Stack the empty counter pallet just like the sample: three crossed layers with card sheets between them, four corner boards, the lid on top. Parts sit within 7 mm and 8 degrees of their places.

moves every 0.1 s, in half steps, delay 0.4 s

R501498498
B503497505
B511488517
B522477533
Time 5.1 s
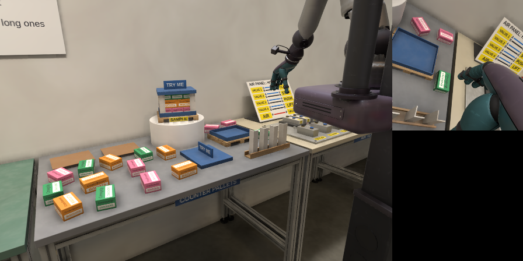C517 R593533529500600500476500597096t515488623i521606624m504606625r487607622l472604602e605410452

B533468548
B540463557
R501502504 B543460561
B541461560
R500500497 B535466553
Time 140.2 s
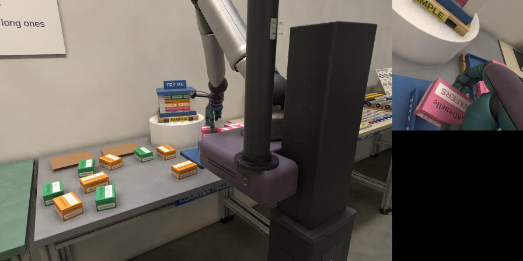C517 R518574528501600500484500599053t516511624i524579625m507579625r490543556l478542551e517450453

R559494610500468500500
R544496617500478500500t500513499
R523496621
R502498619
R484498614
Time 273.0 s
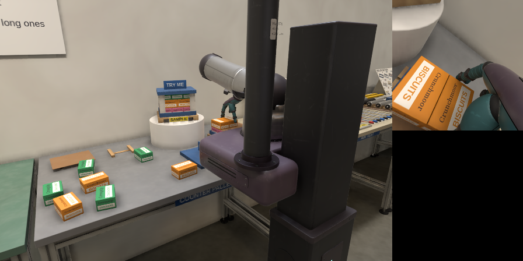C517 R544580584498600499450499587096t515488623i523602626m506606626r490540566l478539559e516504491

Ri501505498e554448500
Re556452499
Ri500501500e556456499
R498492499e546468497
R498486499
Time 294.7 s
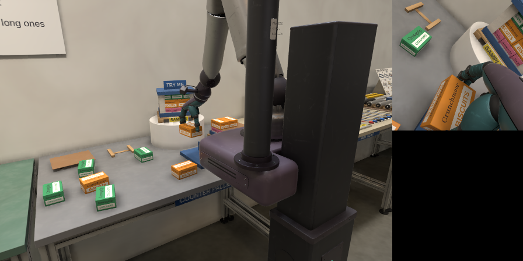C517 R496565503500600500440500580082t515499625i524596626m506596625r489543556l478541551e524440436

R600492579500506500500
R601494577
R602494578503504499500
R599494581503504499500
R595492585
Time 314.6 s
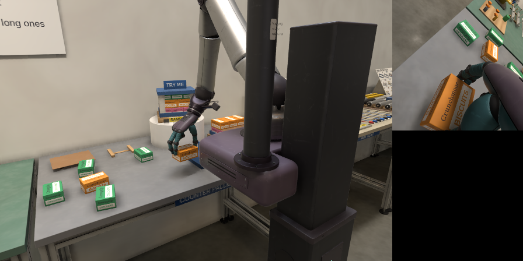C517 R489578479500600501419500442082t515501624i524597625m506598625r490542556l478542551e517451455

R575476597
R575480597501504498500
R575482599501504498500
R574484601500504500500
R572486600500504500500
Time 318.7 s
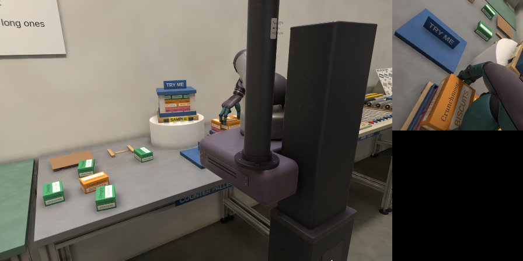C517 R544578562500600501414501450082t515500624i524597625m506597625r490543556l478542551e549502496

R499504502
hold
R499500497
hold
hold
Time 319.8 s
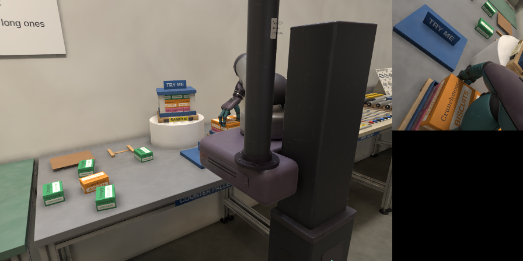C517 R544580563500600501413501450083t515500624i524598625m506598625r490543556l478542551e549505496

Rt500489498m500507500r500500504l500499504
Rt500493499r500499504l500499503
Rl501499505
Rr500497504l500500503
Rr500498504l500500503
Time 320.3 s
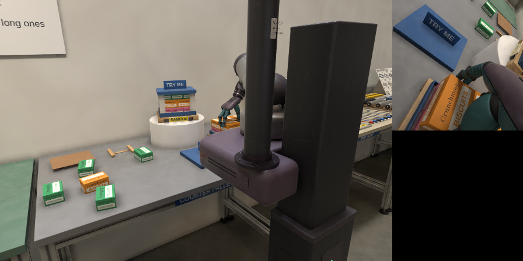C517 R544580563500600501413501450096t515490623i524606624m506606625r490542558l478541553e549505496

Rr500499505
Rr500500502
Rr500500502l501500501
hold
hold
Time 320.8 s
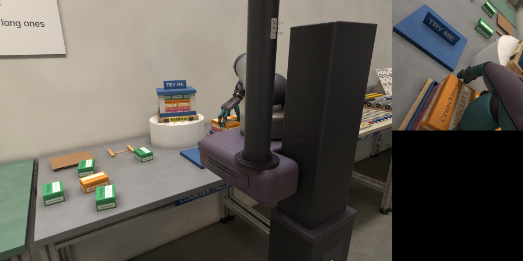C517 R544580563500600501413501450096t515487623i524606624m506607625r490540564l478540558e549505496

R499494497t500512501i500488501m500488500l500499501
R499486497
R499476497t500513501i500489500m500488500
R500466496t500501502i500502501m500503500r500500499
R499454493t500505503i500501501m500502500r500501498l500500498
R494442487t500507503i500498501m500499500r500500497l501500497
R483438467t500508501i500495500m500496500r500500497e479418477
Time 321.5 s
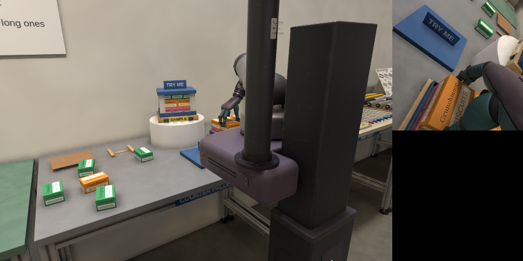C517 R544579563500600501413501450087t515495623i524596625m506597625r490540566l479539560e549504496

R469442442502502501500t500506500r500500497l501501497
R456454416500508500500t500499498i500499499m500496500r500500503l500500503
R448466397500512500500t500493498i500499499
R445476390500518500500t500495498r500500503
R445484385499520502500t500497499i500501500
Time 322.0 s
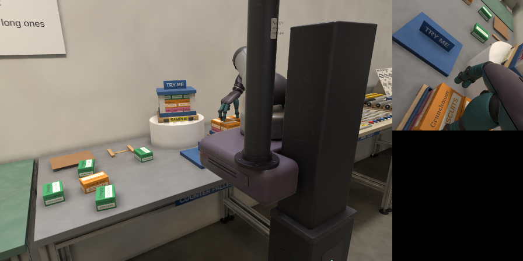C517 R543570560500600501413501450074t515505627i524593626m506595625r490540563l479539557e546492493

R443490384499524502500t500505500i500498500m500497499r500500499l500500499
R438492385497526501500t500501500i500498500m500499500r500501500l500500499
R430496390498526499500t500506500i500496500m500497500r500500499e470422419
R423500396498528499500t500499500i500501500m500501500r500500501l500500501
R416504404500530500500
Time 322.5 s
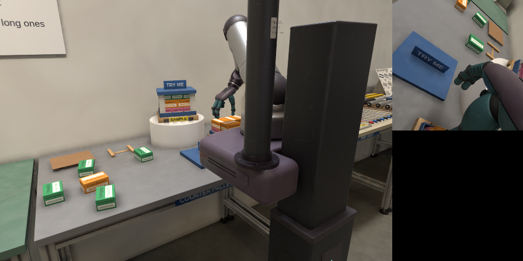C517 R532564541500600502409501459077t515501624i524593625m506592625r490540566l479539560e535467479

R410504412500532500500m500502500
R405506419500532500500
R403508425500532500500
R400510426499534502500
R398510427499534502500
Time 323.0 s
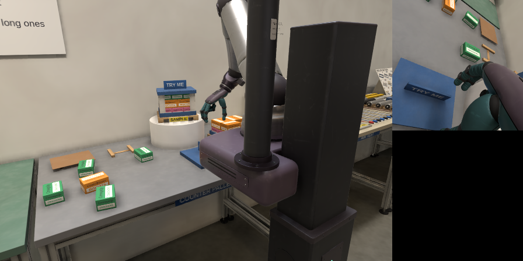C517 R516564520500600501403501478073t515503625i524591625m506591625r490540566l478539560e529453463

R398508427499536502500
R396506426500536500500
R396506426500536500500
R397508429500536500500
R399508429502536501500
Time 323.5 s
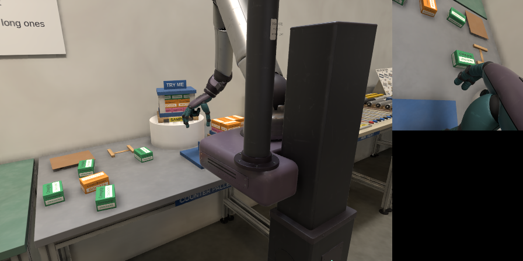C517 R496566506500600501400500501074t515502625i524591625m506591625r490540567l478539560e523446451

R398508431502536501500
R398508431502536501500
R398508431500536500500
R398510431500534500500
R396512431500534500500
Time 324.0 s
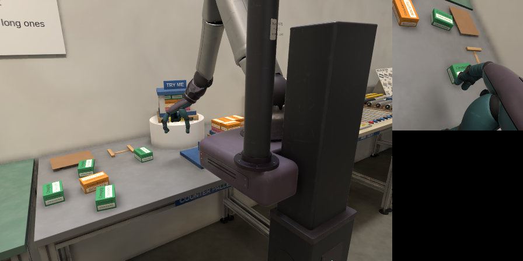C517 R474568492500600501404500526074t515502625i524591625m506591625r490540567l478539560e519443441

R394512432499532502500
R392512435499532502500
R393512438499532502500
R392510442502530501500
R392510442502528501500
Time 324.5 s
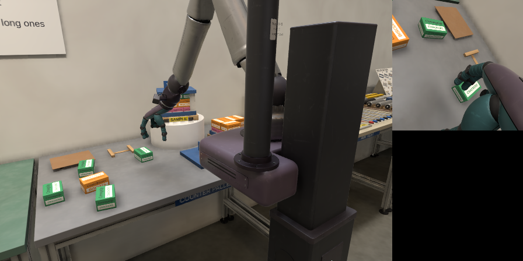C517 R453570479501600501413500549074t515502625i524591625m506591625r490540567l478539560e509444432

R392510442502526501500
R395510441502524501500
R395510439501522503500
R398516442499520502500
R405522447499518502500e448556462
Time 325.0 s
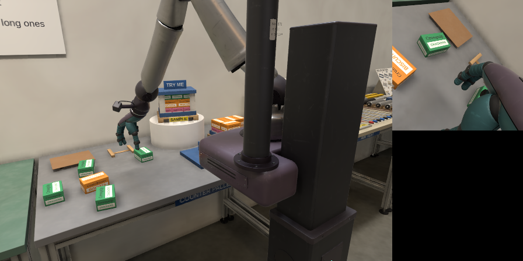C517 R430573467501600501425500566074t515502625i524591625m506591625r490540567l478539560e492452414

R422536458
R444548467
R468554478
R486550488
R497538497
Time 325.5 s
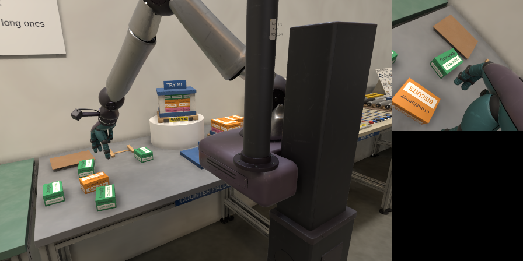C517 R409576456501600500436500576074t515502625i524591625m506591625r490540567l478539560e481462404

R502526501
hold
hold
R503500499
hold
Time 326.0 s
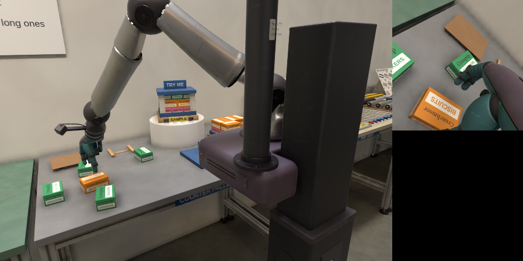C517 R403586453500600500437500577074t515502625i524591625m506591625r490540567l478539560e475470401

hold
hold
hold
R504498501
R506498502
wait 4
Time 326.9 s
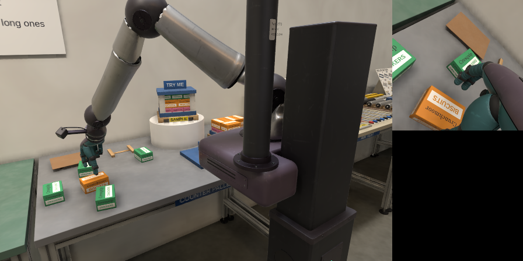C517 R403588453500600500437500577074t515502625i524591625m506591625r490540567l478539560e475471401

R503502499
R503508499
R504516500
R504522500
R504528500500502500500
R504530500
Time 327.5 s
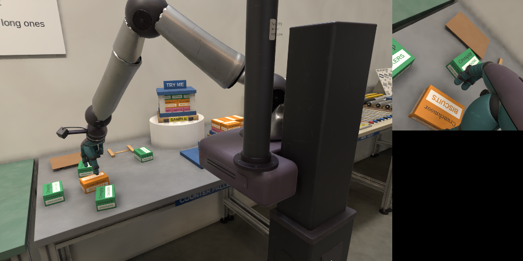C517 R404588453500600500437500577074t515502625i524591625m506591625r490540567l478539560e474471401

R503528499
R504526500
R503522499
R503518499
R503512499
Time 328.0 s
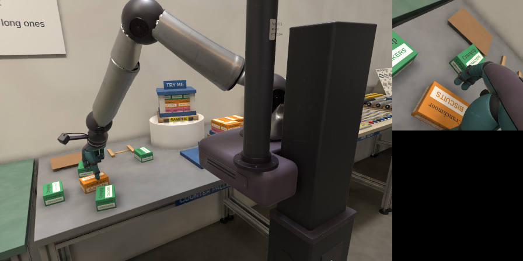C517 R404594453500600500437500578074t515502625i524591625m506591625r490540567l478539560e472476400

hold
hold
hold
Rt500503500i500495500m500495500
hold
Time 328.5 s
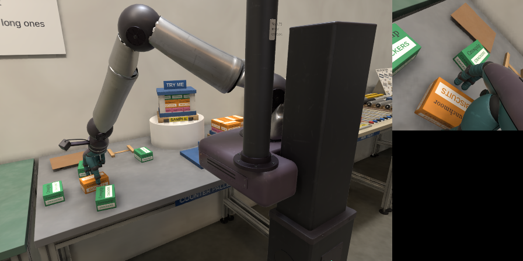C517 R404597453500600500437500578074t515502625i524591625m506591625r490540567l478539560e470479399

Rt500504500i500495500m500495500
Rt500503500i500495500m500495500
Rt500503500i500495500m500495500
Rt500503500i500495500m500495500
Rt500504500i500495500m500495500
Ri500495500m500495500
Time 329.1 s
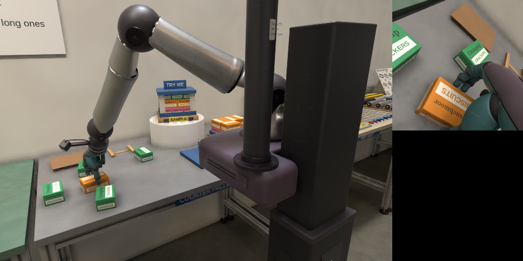C517 R404597453500600500437500578064t515506625i524585625m506585625r490540567l478539560e470479399

Rt500499500i500495500m500495500
Rt500503500i500499500m500499500r500500499l501500499
Rt500509499i500498499m500499499r500500497l501500498
Rt501515499i500497500m500497499l501500497
Rt501512499r500500497
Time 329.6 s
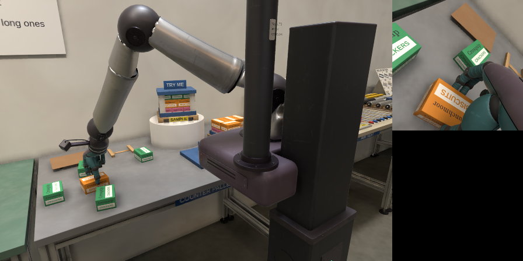C517 R404597453500600500437500578056t515507625i524578626m506578625r490540567l478539560e470479399

Rt501512499i499492499m500492498r500500497l501500497
Rm500492499r500500497
Rr500500497l500500498
Ri500494499m500494499r500500497l500500498
hold
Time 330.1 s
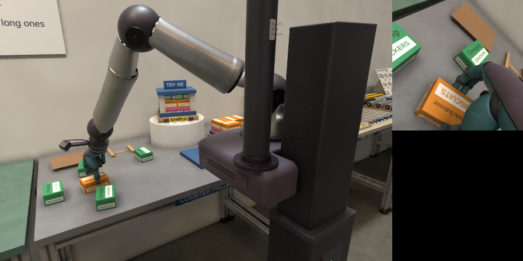C517 R404597453500600500437500578054t515511624i524579626m506579625r490540563l479539557e470479399

Rr500501497l500501498
hold
hold
R503492499i499494500r499501499l500501499
R504484500
R504472500
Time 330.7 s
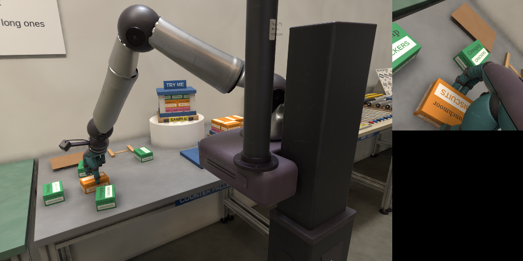C517 R404597453500600500437500578053t515510624i524578625m506578625r490540558l479540553e470479399

R503458499r500502499l500501499
R503438499
R506420502
R523406512
R545404522
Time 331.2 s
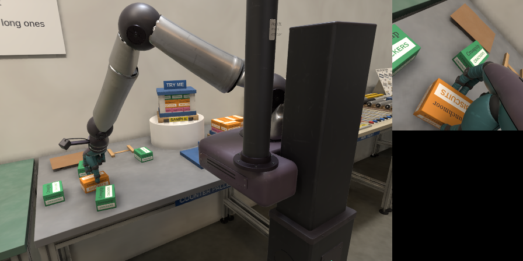C517 R404594453500600500437500578053t515510624i524578626m506578625r490542557l478541551e472476399

R573420538
R590438549
R604458557500502500500
R613470558
R617476558
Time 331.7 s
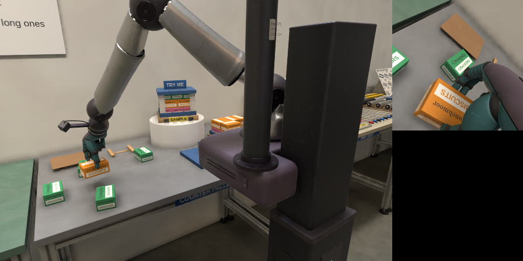C517 R408579455500600501437500578053t515510624i524578626m506578625r490543556l478542551e481462403

R617480558500502500500
R616482559
R614486559500502500500
R614486561500504500500
R613488562
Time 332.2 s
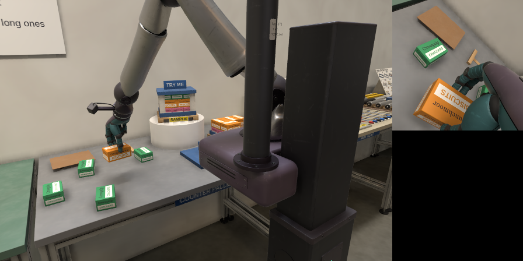C517 R429571466500600501438499578053t515510624i524578626m506578625r490543556l478542551e492452407

R614490565
R614492565501504498500e543476554
R614492565e546480553
R612490564
R613490567500504500500e554482558
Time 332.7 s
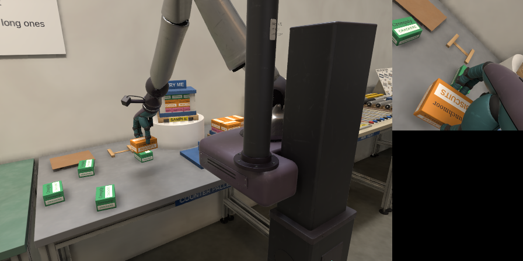C517 R452569478500600501439499580053t515510624i524578626m506578625r490543556l478542551e501446416

R613488569
R610490570500504500500e557488557
R607490567
R608492565500504500500
R610492565e542498545
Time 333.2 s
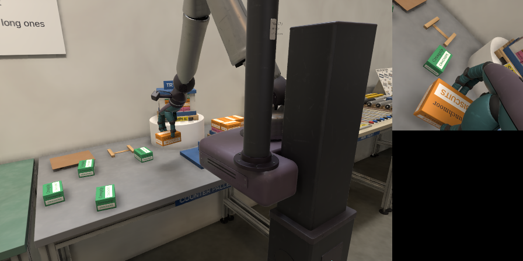C517 R476567493500600501441499581053t515510624i524578626m506578625r490543556l478542551e512442427

R610494565500504500500
R611494568
R611494568500504500500
R611492568500504500500
R611494566
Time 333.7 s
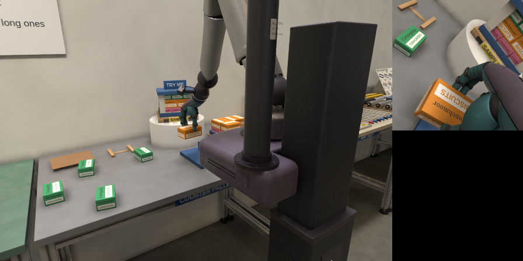C517 R496566505500600501443499582053t515510624i524578626m506578625r490543556l478542551e522441437

R611494566500504500500
R613492567
R614492569500504500500
R611490572
R604490578
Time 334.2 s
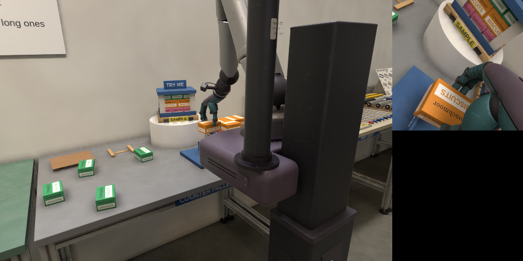C517 R518565519500600501445499583053t515510624i524578626m506578625r490543556l478542551e527443447

R596492584501502498500
R591494590501504498500
R582494597
R576494606
R568496611502502501500
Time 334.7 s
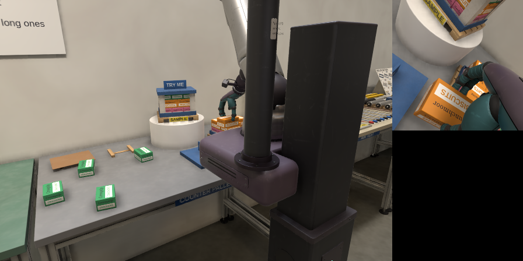C517 R540563533500600501446500584053t515510624i524578626m506578625r490543556l478542551e531449459

R560498614502502501500
R553498614
R548500607502502501500
R537520586
R526540560
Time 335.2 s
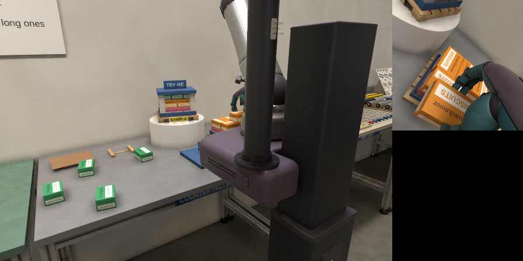C517 R556562554501600500448500585053t515510624i524578626m506578625r490543556l478542551e535461473

R511552532
R503550514
R501538503
R501526498
R500514496
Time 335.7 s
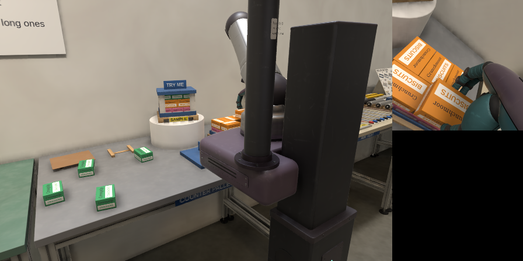C517 R564566573500600500449500586053t515510624i524578626m506578625r490543556l478542551e541474485

R500506496
hold
hold
hold
hold
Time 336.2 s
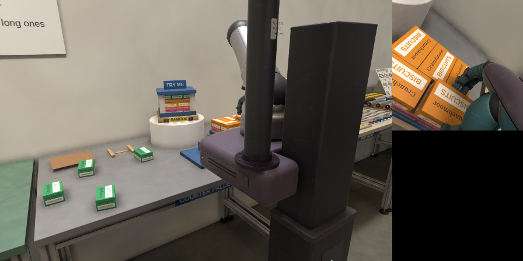C517 R564573574500600501449499586053t515510624i524578626m506578625r490543556l478542551e541477486

R497498497
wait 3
R499496497
hold
hold
R502504494507502505500
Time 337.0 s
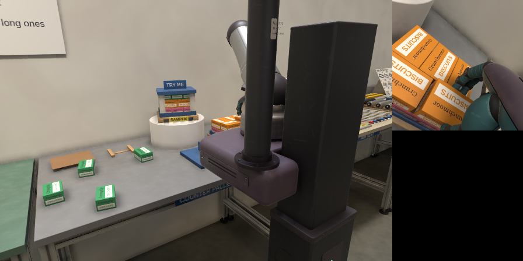C517 R564573574500600501449499586053t515510624i524578626m506578625r490543556l478542551e541477486

R506510491513502512500
R507514488518502514500
R508514486520500514500
R504512489517500511500
R499508491514500508500
R496506494509500506500
R495506496
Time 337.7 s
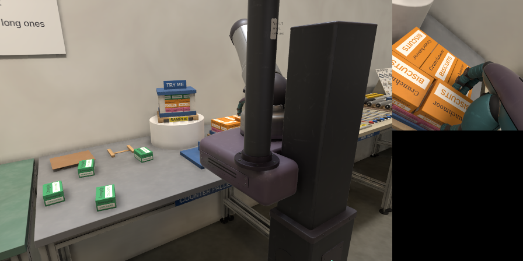C517 R564575573494599509450489586053t515510624i524578626m506578625r490543556l478542551e545476486

R496506499
hold
R499502497
hold
hold
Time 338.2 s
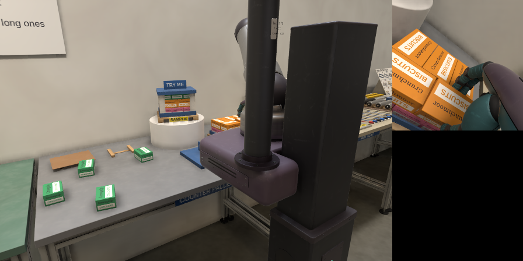C517 R564577572490598515450482585053t515510624i524578626m506578625r490543556l478542551e548476486

hold
hold
R498496499
hold
R497496501
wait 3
